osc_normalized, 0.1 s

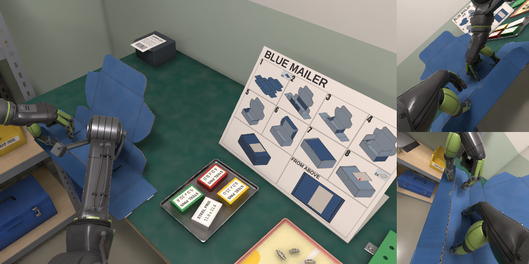R 541 -66 816, 2 0 -100, 60 80 1, 81, tips 15 -3 125, 22 93 128, 6 93 125, -10 40 61, -21 40 55. L 527 56 864, 23 -17 -96, -77 58 -28, 29, tips 18 -28 123, 23 -71 125, 6 -72 125, -10 -40 61, -21 -39 55. Base. Camera 106 -575 1506, 65 32 -69, 44 -90 0

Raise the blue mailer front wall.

[0.000, -0.003, -0.001, 0.000, 0.000, 0.000, -0.38, -0.005, 0.012, -0.001, 0.000, 0.000, 0.000, 0.000, -0.006, -0.001, 0.000, 0.000, -0.009, -0.002, 0.001, -0.010, 0.027, -0.002, -0.032, 0.027, 0.039, -0.001, 0.46, 0.005, -0.024, -0.004, 0.000, 0.010, -0.003, 0.000, 0.006, -0.004, 0.000, -0.002, -0.009, 0.001, -0.003, -0.009, 0.000, 0.000, 0.000]
